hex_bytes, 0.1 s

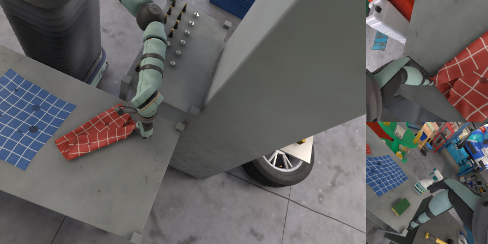R -466 565 566, 0 100 0, -34 0 -94, 81, tips 13 -10 103, 18 89 104, 3 90 105. L 76 850 302, -23 90 36, -50 -43 75, 0, tips 11 -33 106, 16 -44 106, 4 -39 105. Camera 1765, 25 90 36, 96 -27 0

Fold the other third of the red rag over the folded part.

8008008008008008000008008008008008008008008008007EC7B4825800800800FE6800800800800800800800800800
